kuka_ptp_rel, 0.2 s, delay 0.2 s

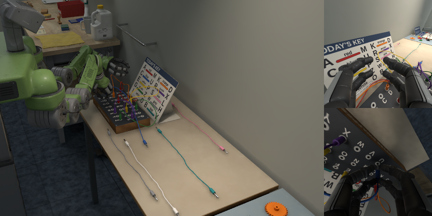R joints -58 63 3 40 27 -102 -47, 479 400 117, 27 27 -92, -71 70 0, 13, tips 18 -15 147, 18 14 146, -18 7 147, -18 -10 147. L joints 48 28 56 16 112 -117 48, 626 446 220, 68 -67 -30, -70 -71 0, 21, tips 18 19 147, 18 -19 146, -18 -19 147, -18 19 146. Torso joints 626. Base. Camera -61 -1358 1051, 40 78 -49, 89 -45 1

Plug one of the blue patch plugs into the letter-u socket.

R: PTP_REL {A1 0.00, A2 -0.05, A3 -0.32, A4 -0.22, A5 -0.37, A6 0.81, A7 -0.30}
R: GRIP(12.4)
